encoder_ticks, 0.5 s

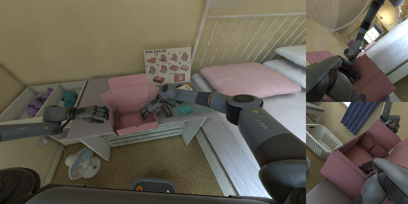R joints 70 32 -93 60 -44 54 86, 532 35 775, 0 5 -100, -36 93 4, 96, tips 17 -9 122, 29 106 123, 6 107 124, -18 107 121. L joints 56 100 -107 104 15 58 37, 429 301 864, 16 -54 -83, -24 79 -56, 35, tips 17 -23 123, 26 -74 125, 6 -75 124, -15 -78 121. Torso joints 613. Base. Head 3 48. Camera 126 5 1366, 67 3 -74, 5 -100 0
2845,2413,992,2732,1551,2666,3022,96,17,-9,122,29,106,123,6,107,124,-18,107,121,2684,3183,827,3232,2223,2704,2473,35,17,-23,123,26,-74,125,6,-75,124,-15,-78,121,613,0,0,2048,2082,2595

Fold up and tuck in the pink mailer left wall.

2846,2396,973,2711,1538,2670,3025,85,17,-8,122,29,105,124,6,95,128,-18,107,121,2698,3172,850,3271,2221,2646,2500,47,17,-15,124,26,-78,125,6,-80,125,-16,-78,121,612,0,0,2048,2084,2595
